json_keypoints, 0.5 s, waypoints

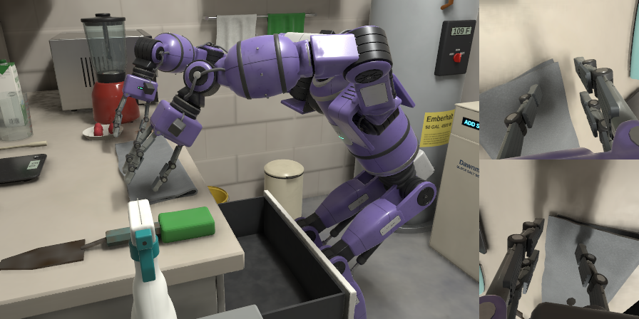R 792 -38 974, 36 15 -92, -93 2 -37, 56. L 775 318 978, 58 2 -81, 81 2 58, 56. Camera 805 1123 1327, -28 -88 -38, -95 30 -2
{"right": {"points": [748.1, -55.7, 1084.3, 827.2, -38.9, 987.8, 756.5, -37.2, 960.1]}, "left": {"points": [705.2, 315.7, 1075.8, 806.2, 319.0, 1000.6, 744.2, 317.1, 956.0]}}

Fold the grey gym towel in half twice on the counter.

{"right": {"points": [742.4, -55.8, 1124.9, 821.9, -39.0, 1028.7, 751.4, -37.2, 1000.7]}, "left": {"points": [700.4, 314.9, 1115.5, 801.6, 318.1, 1040.7, 739.7, 316.2, 995.9]}}
